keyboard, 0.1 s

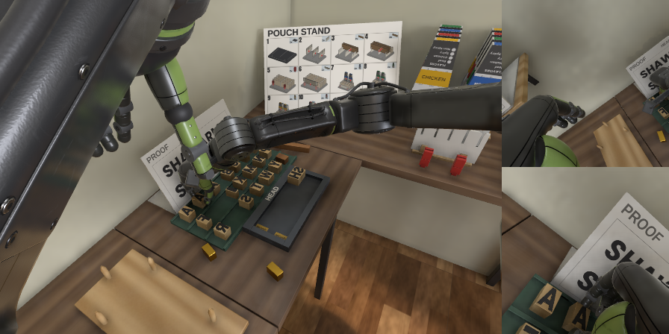R -155 482 481, -4 100 3, -85 -5 53, 14, tips 15 27 125, 15 68 126, 6 43 74, -10 40 66, -22 39 60. L -104 162 228, 0 100 0, 85 0 -53, 96, tips 15 12 123, 21 -106 124, 4 -106 125, -13 -107 122, -28 -104 102. Base. Camera 514, -4 64 77, 100 7 0

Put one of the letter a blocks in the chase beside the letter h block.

R> r3 x14 thumb 1 4 -1 index 1 -4 -1
